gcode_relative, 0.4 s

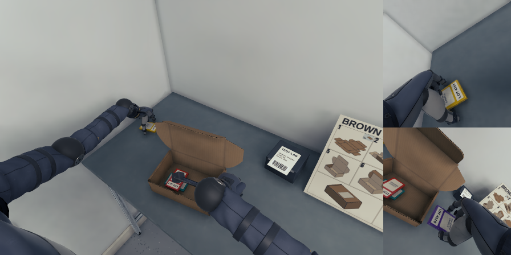R 460 -140 992, 0 0 -100, 100 -3 0, 29, tips 15 20 125, 17 84 126, 7 45 63, -10 43 56, -22 42 51. L 737 361 865, 0 0 -100, -99 -11 0, 55, tips 15 2 124, 15 -93 127, 6 -44 74, -10 -40 66, -21 -39 59. Base. Camera 114 -277 1655, 61 39 -69, 47 -88 -9

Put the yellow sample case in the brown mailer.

T1 G91 G1 X0.0 Y0.0 Z0.0 A0.0 B0.0 C0.0 S14.9
T2 G91 G1 X0.1 Y-0.2 Z-4.2 A0.0 B0.0 C0.0 S18.2
T2 M100 (thumb) 2.0 -40.9 -3.5
T2 M100 (index) 2.1 39.4 1.1
T2 M100 (middle) 0.0 -0.6 -2.3
T2 M100 (ring) 0.0 -0.7 -2.3
T2 M100 (little) 0.8 -0.7 -3.5
